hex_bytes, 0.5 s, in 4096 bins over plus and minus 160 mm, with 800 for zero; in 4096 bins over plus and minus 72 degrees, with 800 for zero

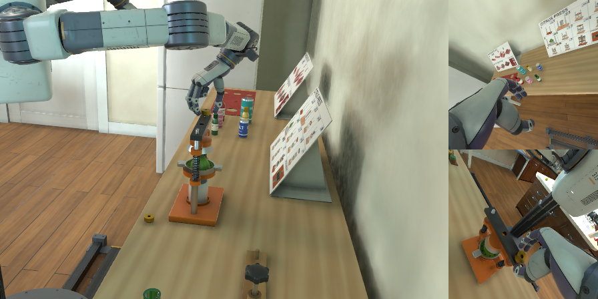R -27 362 1176, 0 100 1, -91 0 -40, 39, tips 15 20 124, 24 74 126, 6 74 126, -10 40 65, -21 39 60. L -294 254 1605, 0 100 1, -90 0 -44, 52, tips 15 -13 124, 24 -80 125, 7 -80 125, -10 -40 66, -21 -39 60. Base. Camera 636, 2 38 93, 100 -7 0

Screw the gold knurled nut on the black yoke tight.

7FD8007FB7F47FD7709D280081F8008007E08008077D47FF80080080080080080080080080080080080073E800800800800800800800800800800800800800800800800800800
